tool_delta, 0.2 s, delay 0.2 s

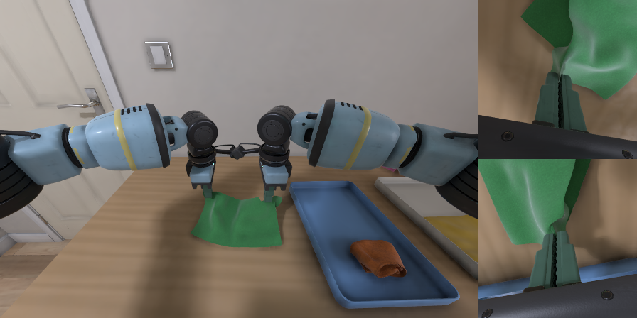R 81 325 322, 0 100 0, -1 0 100, 2. L -92 342 355, 0 100 7, 1 7 -100, 2. Base. Head 0 32. Camera 1181, 0 53 85, 100 0 0

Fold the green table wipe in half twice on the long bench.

R500500500500500500499 L533475524508500500499 B500500500
